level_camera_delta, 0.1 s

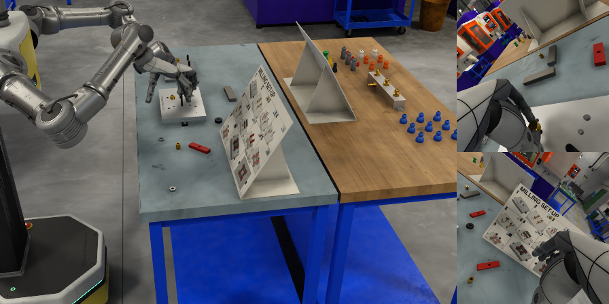R -188 775 1524, 0 100 0, 99 0 17, 104, tips 9 -10 133, 25 112 135, 7 113 135, -11 113 131. L -160 987 1976, 4 100 3, -77 5 -63, 6, tips 17 -35 122, 18 -66 124, 7 -48 69, -11 -46 62. Base. Camera 1035, 0 54 84, 100 0 0

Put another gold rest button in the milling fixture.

R500500500 L500505501500500500494t500496498i500504498m500500500r500500500
